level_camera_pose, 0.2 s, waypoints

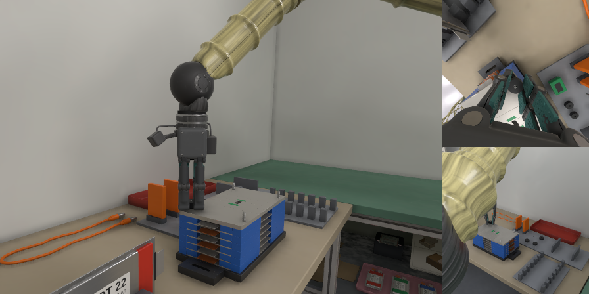R -55 184 595, 1 100 0, -13 0 99, 24. Base. Camera 1130, 0 13 99, 100 -3 0
R486546399501600500487500599024 B500500500

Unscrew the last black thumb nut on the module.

R486546399501600499449501586020
